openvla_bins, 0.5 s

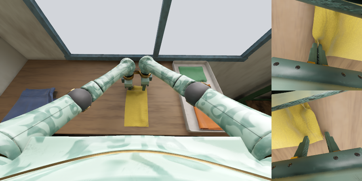R 56 -32 719, -1 55 84, 0 -84 55, 45. L -43 -20 719, 1 55 84, 0 84 -55, 2. Base. Head 0 60. Camera 1408, 0 -50 -87

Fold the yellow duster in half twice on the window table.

128 129 130 129 128 128 96 128 128 128 128 128 128 13 128 128 128 128 128
